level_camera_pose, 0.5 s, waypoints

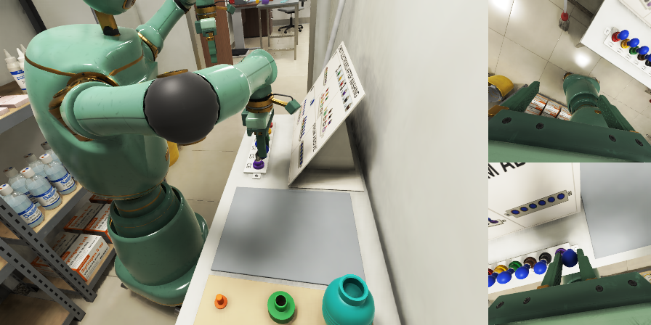R 10 394 568, 1 100 -1, -25 0 -97, 28. L -137 240 972, 0 100 0, 10 0 -99, 110. Camera 489, -7 61 79, 99 11 0
R502599392501600499475500403028 L466560493500600500510500401110

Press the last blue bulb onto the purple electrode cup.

R498603401501600499481500402017
